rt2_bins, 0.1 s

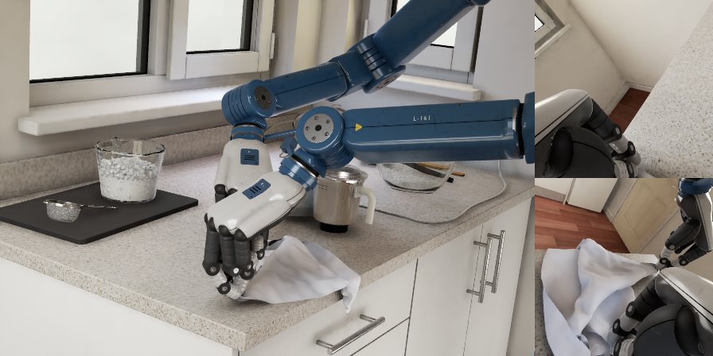R 424 -549 22, -1 -1 -100, 78 63 -1, 0, tips 21 58 177, 34 69 178, 9 71 179, -14 59 81, -31 59 73. L 645 -428 37, -3 -5 -100, -87 50 0, 0, tips 21 -59 177, 34 -69 178, 9 -70 178, -14 -61 79, -31 -60 72. Camera 1674 309 532, -81 -54 -24, -57 82 8

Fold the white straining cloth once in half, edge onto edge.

0 128 128 128 128 128 128 254 128 128 128 128 128 128 128 128 128 128 128 128 128 129 128 128 128 128 128 128 128 255 128 128 128 128 128 128 128 128 128 128 128 128 128 128 128
